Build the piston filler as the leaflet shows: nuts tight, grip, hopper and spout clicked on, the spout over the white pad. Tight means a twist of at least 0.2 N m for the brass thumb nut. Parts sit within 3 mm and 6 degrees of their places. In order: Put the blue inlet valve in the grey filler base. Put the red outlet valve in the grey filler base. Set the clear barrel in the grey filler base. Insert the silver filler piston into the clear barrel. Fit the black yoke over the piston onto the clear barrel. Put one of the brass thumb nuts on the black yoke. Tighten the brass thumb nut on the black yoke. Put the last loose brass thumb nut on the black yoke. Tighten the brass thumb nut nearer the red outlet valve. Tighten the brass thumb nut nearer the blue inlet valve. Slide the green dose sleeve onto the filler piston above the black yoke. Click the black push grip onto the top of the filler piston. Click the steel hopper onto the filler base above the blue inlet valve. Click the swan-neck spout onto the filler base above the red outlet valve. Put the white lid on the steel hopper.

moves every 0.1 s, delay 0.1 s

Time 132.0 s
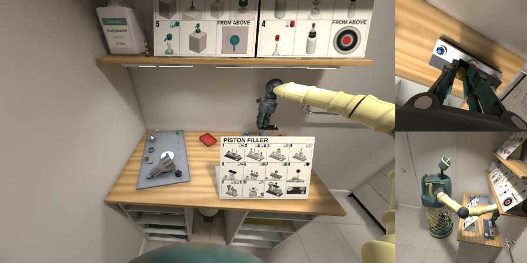C537 R602617425500600500600500494022e651552315

R499498500500551500500
R499498500500551500500
R499498500500551500500e500498499
R499499500500552500500
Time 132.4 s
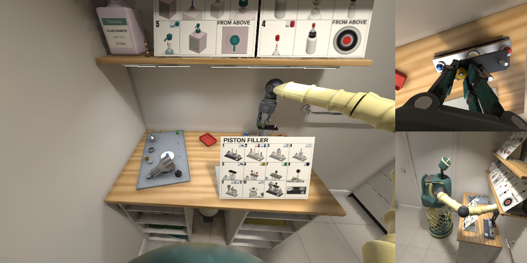C537 R602617425500600500568500426022e650550315

R499499500500552500500
R499499500500551500500
R499499500500550500500
R499498500500551500500
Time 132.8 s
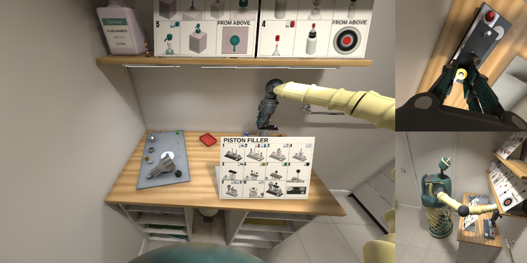C537 R602617425500600500497500400022e649547315

R499498500500548500500
R499498500500540500500e499497500
R499498500500529500500
R499498500500514500500
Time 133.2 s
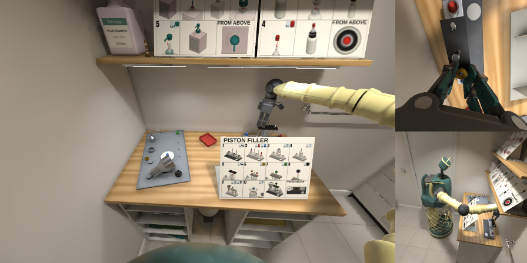C537 R602617425500600500442500419022e649545315

hold
hold
R499498500500500500514
R499498500500500500509
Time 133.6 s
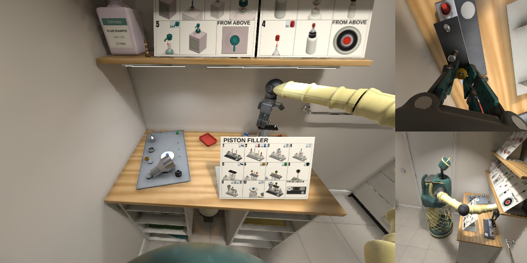C537 R602617425500600500439500421022e649545315

hold
R499500499
hold
R499496500
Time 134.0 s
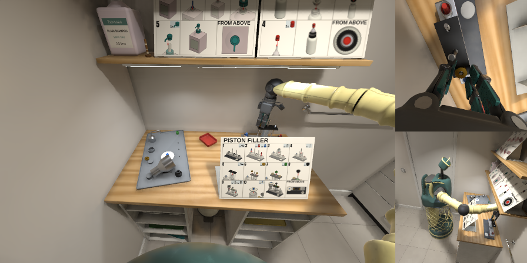C537 R602617425500600500439500421031e649545315

R498490500500498500500
R498491499500488500500
R498496499500476500500
R498499500500463500500
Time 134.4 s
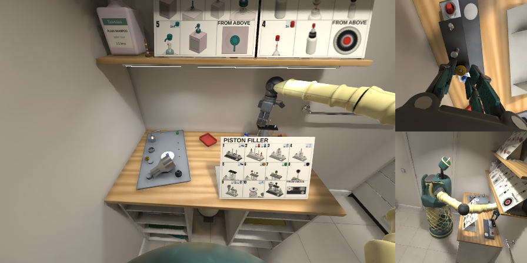C537 R601614425500600500454500411031e649545315

R499500500500454500500
R500500500500449500500
R499500499500448500500e503509500
R499499500501448500500
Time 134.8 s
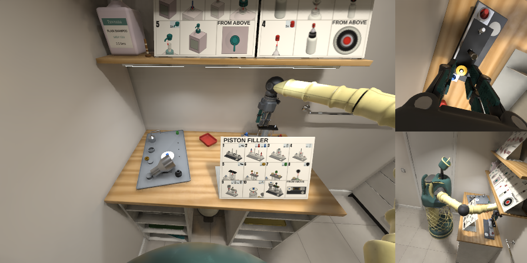C537 R601614425500600500526500403031e649547315

R500499500500448500500
R500499500500448500500
R499500500500448500500
R499499500500448500500e502508500
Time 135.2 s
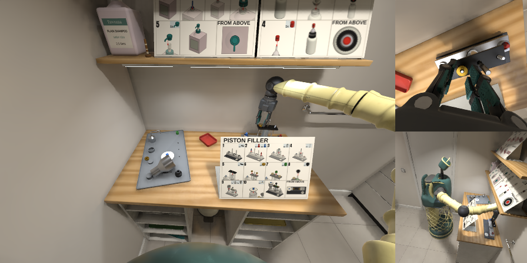C537 R601615425500600500587500450031e650549315

R499499500500448500500
R500501499500448500500
R499500499500448500500
R499499499500448500500
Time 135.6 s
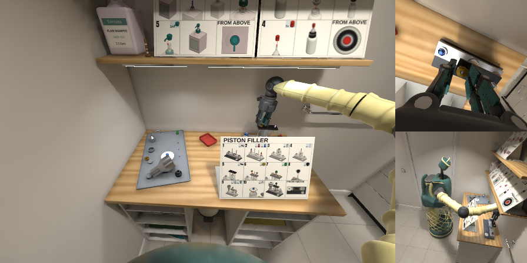C537 R601615425500600500597500525031e650552315

R499499500500448500500
R499500500500448500500e502506499
R499500500500448500500
R500500500500448500500
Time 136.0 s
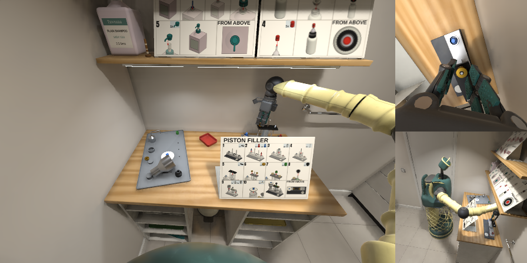C537 R601615425500600500551500586031e651554315

R499499500500447500500
R499499500500449500500e501505500
R499499500500458500500
R500501500500467500500
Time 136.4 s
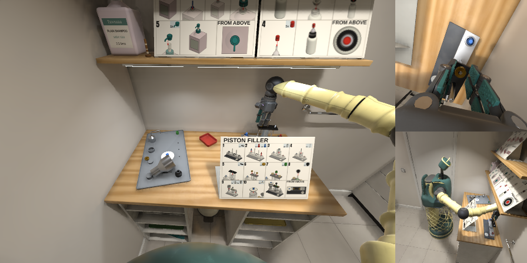C537 R601614425500600500481500598031e651555316

R501504500500482500500
R501507500500494500500
R501506499
R500503499500500500482
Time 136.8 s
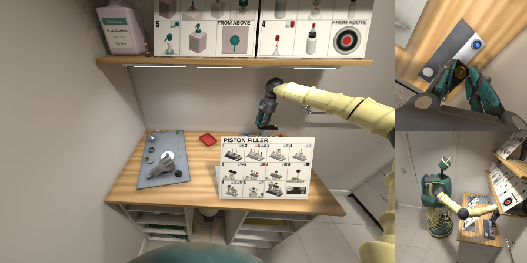C537 R602617425500600500465500594031e652556315

hold
hold
hold
R499499500500502500500
